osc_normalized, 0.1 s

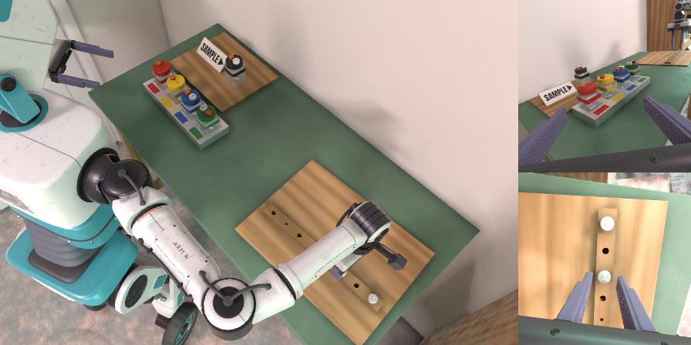R 181 -688 57, 0 0 -100, -91 42 0, 41. L 444 202 119, 33 -92 -21, -94 -33 0, 128. Base. Camera -199 -640 996, 48 23 -84, 43 -90 0

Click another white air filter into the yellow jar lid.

[0.000, 0.000, -0.027, 0.003, 0.002, 0.001, 0.40, 0.000, 0.000, 0.000, 0.000, 0.000, 0.000, -1.00, 0.000, 0.000, 0.000]
